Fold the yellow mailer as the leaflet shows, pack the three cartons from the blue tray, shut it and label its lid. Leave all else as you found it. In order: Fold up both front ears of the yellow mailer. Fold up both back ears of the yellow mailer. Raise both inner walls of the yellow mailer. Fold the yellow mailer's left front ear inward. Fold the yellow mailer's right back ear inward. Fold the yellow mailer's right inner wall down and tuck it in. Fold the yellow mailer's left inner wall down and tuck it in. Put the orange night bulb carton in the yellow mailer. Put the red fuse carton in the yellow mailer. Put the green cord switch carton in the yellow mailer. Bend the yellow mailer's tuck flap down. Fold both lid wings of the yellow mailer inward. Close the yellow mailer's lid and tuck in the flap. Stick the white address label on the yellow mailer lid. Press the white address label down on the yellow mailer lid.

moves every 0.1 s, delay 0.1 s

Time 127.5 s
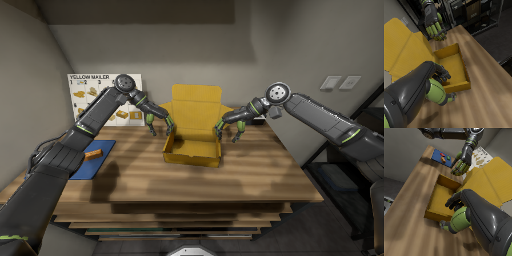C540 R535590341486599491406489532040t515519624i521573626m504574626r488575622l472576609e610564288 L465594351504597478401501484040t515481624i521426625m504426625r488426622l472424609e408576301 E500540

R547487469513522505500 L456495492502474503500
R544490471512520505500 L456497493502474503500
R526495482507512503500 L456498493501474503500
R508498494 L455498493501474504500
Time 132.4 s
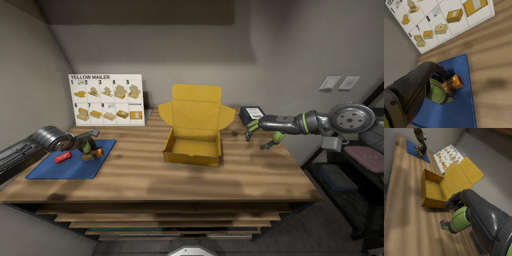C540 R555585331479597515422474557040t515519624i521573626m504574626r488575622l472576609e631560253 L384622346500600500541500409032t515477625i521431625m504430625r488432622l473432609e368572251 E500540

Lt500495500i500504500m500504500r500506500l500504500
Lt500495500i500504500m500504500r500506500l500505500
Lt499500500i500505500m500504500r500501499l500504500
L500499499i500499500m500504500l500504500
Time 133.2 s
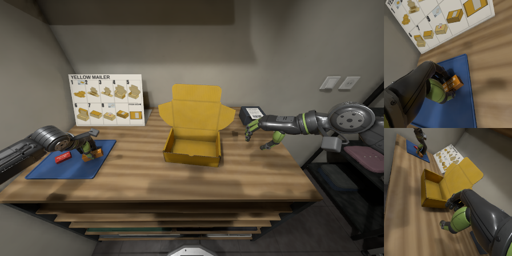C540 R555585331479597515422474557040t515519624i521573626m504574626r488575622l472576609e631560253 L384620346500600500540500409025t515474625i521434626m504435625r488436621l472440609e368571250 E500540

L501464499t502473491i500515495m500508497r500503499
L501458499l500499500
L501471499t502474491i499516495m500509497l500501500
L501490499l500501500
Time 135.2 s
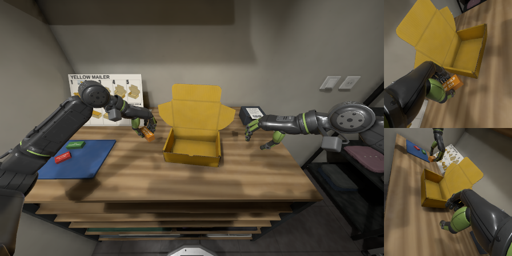C540 R555584331479597515422474557040t515519624i521573626m504574626r488575622l472576609e631560253 L456592349500600500418500442022t515472624i520435626m504436625r488437621l472440609e387577286 E500540

L555501502500529500500
L554503501500529500500e543498529
L551505501500529499500e544495526
L548508501500528499500
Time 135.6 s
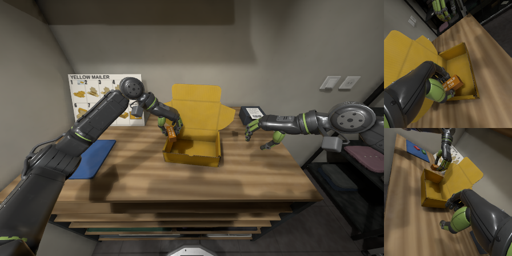C540 R555584330479597515422474557040t515519624i521573626m504574626r488575622l472576609e631560253 L481593350499600500401499484022t515472624i520435626m504436625r488437621l472440609e405577300 E500540

L541516501501521499500
L532524500501513500500
L517531500500506500500
L506535499
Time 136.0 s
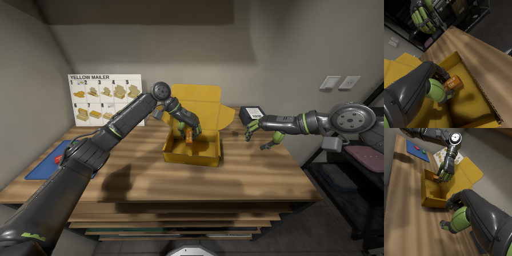C540 R555585330479597515422474557040t515519624i521573626m504574626r488575622l472576609e630560253 L497602350500600500401500512022t515472624i520435626m504436625r488437621l472440609e422578307 E500540

L501535499
L499532499
L499528499
L499523499
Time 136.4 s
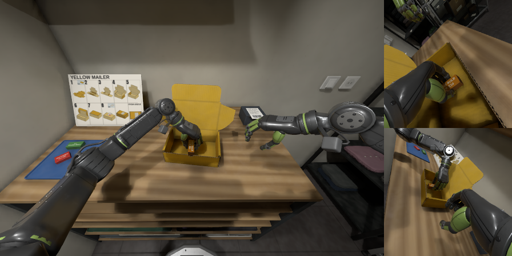C540 R555584330479597515422474557040t515519624i521573626m504574626r488575622l472576609e631560253 L498617350500600499401500512022t515472624i520435626m504436625r488437621l472440609e424586305 E500540

L499513499
hold
hold
Lt500481494i500512496m501507497r500502500
Lt500493499i500504499m500502499r500501500
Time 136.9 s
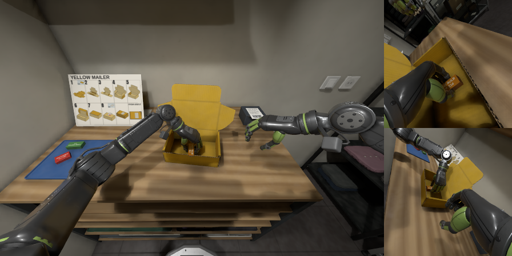C540 R555585330479597515422474557040t515519624i521573626m504574626r488575622l472576609e630560253 L498622350500600500401500512022t515472624i520435626m504436625r488437621l472440609e424589304 E500540

Lt500501500i500499500m500499500r500499500l500499500
Lt500503500i500496500m500496500r500496500l500496500
Lt500504499i500495500m500495500r500494500l500494500
Lt500509499i500489500m500489500r500489500l500487501
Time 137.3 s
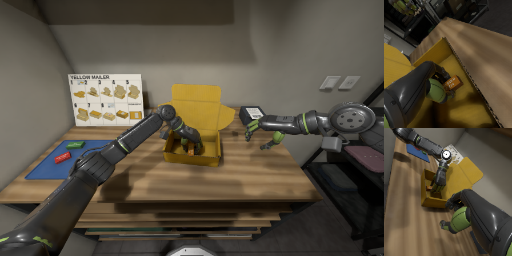C540 R555585330479597515422474557040t515519624i521573626m504574626r488575622l472576609e630560253 L498622350500600500401500512028t515476625i520432626m504434625r487435621l472438609e424589304 E500540

Lt500506500i500493500m500492500l500488500
Ll500490500
hold
Lt500499500
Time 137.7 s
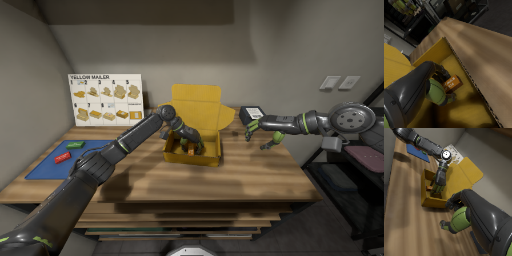C540 R555585330479597515422474557040t515519624i521573626m504574626r488575622l472576609e630560253 L498622350500600500401500512043t515482624i520424626m504425625r487425621l472425609e424589304 E500540

L499494500
L499473500
L497450499
L488444498i501501500e493472508
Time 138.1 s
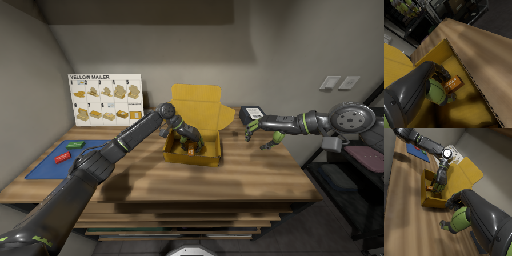C540 R555585330479597515422474557040t515519624i521573626m504574626r488575622l472576609e630560253 L498618350500600500401500512042t515482624i520424626m504425625r487425621l472423609e424587305 E500540

L476450498e485473504
L459466497
L445481496500498500500
L440491496500489500500
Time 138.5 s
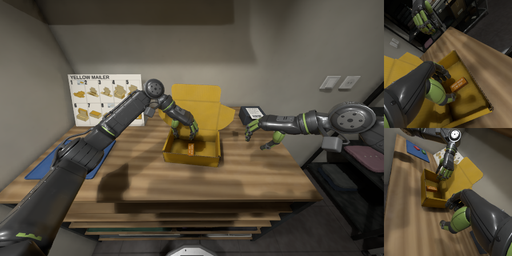C540 R555584330479597515422474557040t515519624i521573626m504574626r488575622l472576609e630560253 L488597350500600500401500512042t515481624i521425626m504425625r487425621l472423609e416577306 E500540

L439494495500480500500
L438496495499473500500
L439496495499469500500
L440497495500468500500
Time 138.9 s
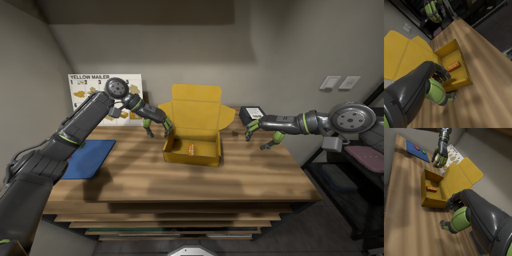C540 R555584330479597515422474557040t515519624i521573626m504574626r488575622l472576609e631560253 L461594348500600500401500484042t515481624i521425626m504425625r487425621l472423609e396578294 E500540

L439498495500468500500
L439499496500468500500e465491457
L439499496500468501500e469487457
L440500495500468501500
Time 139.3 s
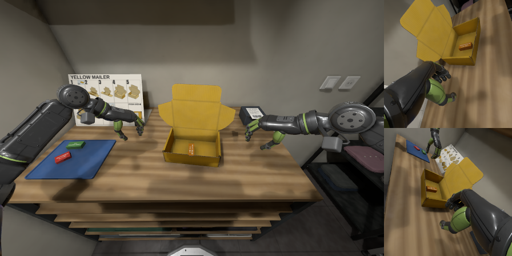C540 R555584330479597515422474557040t515519624i521573626m504574626r488575622l472576609e631560253 L434594347500600500421500439042t515481624i521425626m504425625r487425621l472423609e379576275 E500540

L440500496500468500500
L440500496500468500500
L439500496500467500500
L439500496501467501500
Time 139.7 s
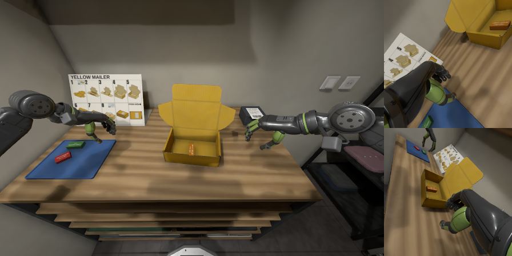C540 R555584331479597515422474557040t515519624i521573626m504574626r488575622l472576609e631560253 L408594346500600499460500408042t515481624i521425626m504425625r487425621l472423609e369570258 E500540

L440501496501468501500
L440503496500468500500
L441504496500468500500
L441507496500468501500
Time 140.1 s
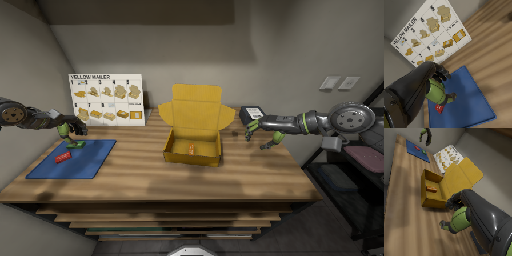C540 R555584331479597515422474557040t515519624i521573626m504574626r488575622l472576609e631560254 L377595344501600500515500401042t515481624i521425626m504425625r487425621l472423609e366563246 E500540

L442512497500468501500
L449525499500467501500
L460533501500470501500
L479524501500482500500
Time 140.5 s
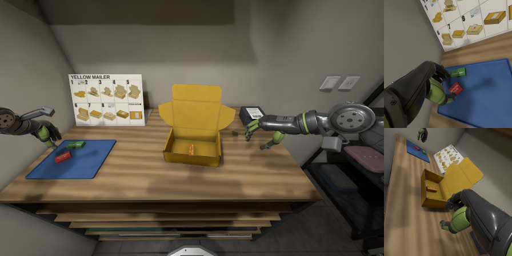C540 R555584331479597515422474557040t515519624i521573626m504574626r488575622l472576609e631560254 L353604343500600500560500420042t515481624i521425626m504425625r487425621l472423609e366565247 E500540

L495508500500494500500
L501500500500499501500
hold
hold
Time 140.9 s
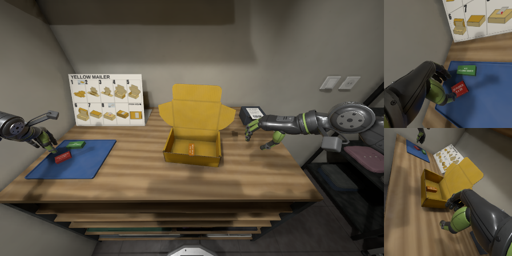C540 R555584331479597515422474557040t515519624i521573626m504574626r488575622l472576609e631560253 L349608343500600500569500427042t515481624i521425626m504425625r487425621l472423609e367566248 E500540

hold
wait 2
L502498500
hold
L501499499
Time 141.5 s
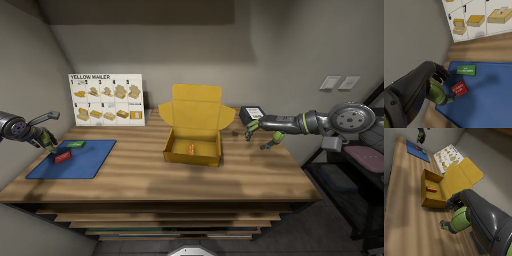C540 R555584331479597515422474557040t515519624i521573626m504574626r488575622l472576609e631560253 L350608343500600500569500427042t515481624i521425626m504425625r487425621l472423609e367566248 E500540

hold
hold
L500507499t500512500i500488500m500489500r500488500l501489500
L500516499t500516500i500484500m500485500r500484500l501485499
L500520499r500487500
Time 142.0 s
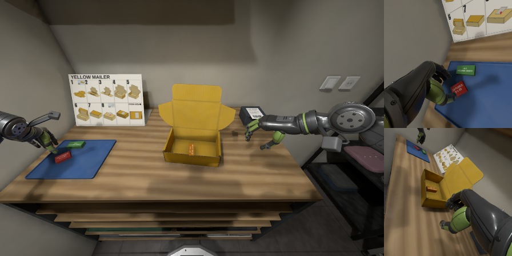C540 R555584331479597515422474557040t515519624i521573626m504574626r488575622l472576609e631560253 L350610343500600500568500427047t515484625i521423626m504422625r487422621l472419610e367567248 E500540

L500520499l500495498
L501519499
L501518499l500499500
L501515499
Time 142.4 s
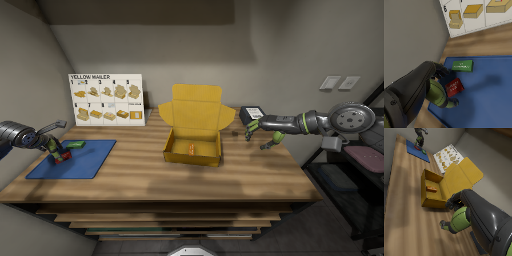C540 R555584331479597515422474557040t515519624i521573626m504574626r488575622l472576609e631560253 L350619343500600500569500427073t515497624i521410626m504410625r487409621l473408608e367568248 E500540

L500511499
L500505499
L501501499
hold
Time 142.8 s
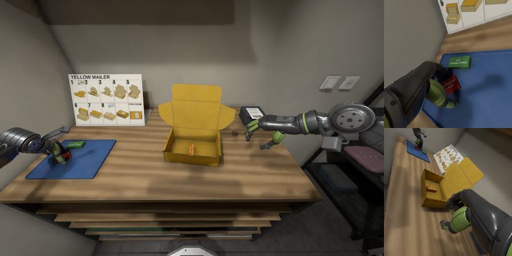C540 R555584331479597515422474557040t515519624i521573626m504574626r488575622l472576609e631560253 L349624343500600500569500427073t515497624i521409626m504410625r487409621l473407608e367569248 E500540

hold
Lt500495500i500504500m500505500r500505500l500503501
hold
Lt500495500i500504500m500505500r500505500l500507501
Lt500495500i500504500m500505500r500505500
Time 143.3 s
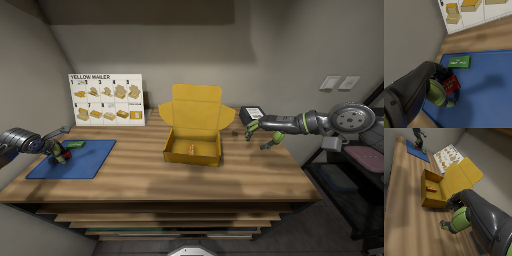C540 R555584331479597515422474557040t515519624i521573626m504574626r488575622l472576609e631560253 L350624343500600500569500427065t515493624i521413626m504413625r487413621l473410609e367569248 E500540

Li500504500m500505500r500505500l500505500
Lt500496500i500504500m500505500r500505500l500504500
L501494500t500496500i500504500m500505500r500505500l500504500
L501484499t500496500i500505500m500505500r500505500l500504500
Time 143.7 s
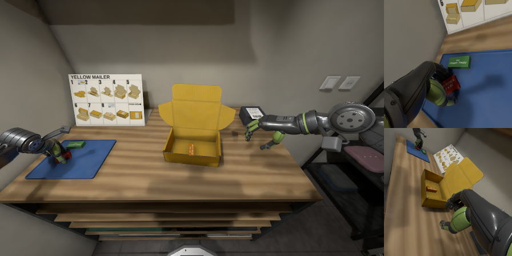C540 R555584331479597515422474557040t515519624i521573626m504574626r488575622l472576609e631560253 L350624343500600500569500427056t515489624i521417626m504419625r487419621l473418609e367569248 E500540

L500470499t500496500i500505500m500505500r500505500l500504500
L500457499t500496500i500505500m500505500r500505500l500504500
L500462499t500496500i500506500m500505500r500505500l500504500
L500480499t500496500i500506500m500505500r500505500l500504500
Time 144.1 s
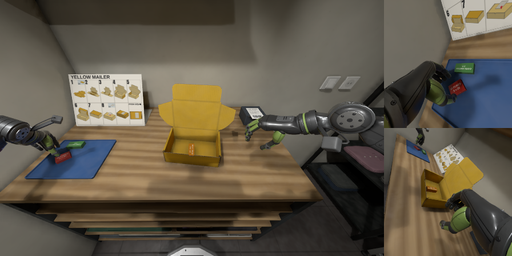C540 R555584331479597515422474557040t515519624i521573626m504574626r488575622l472576609e631560254 L349609343500600500569500427043t515483624i521425626m504426625r488427621l473424609e366566248 E500540

Lt500496500i500506500m500505500r500505500l500504500
Lt500496500i500506500m500505500r500505500l500505500
Lt500495500i500506500m500505500r500505500l500505500
Lt500495500i500506500m500505500r500505500l500505500
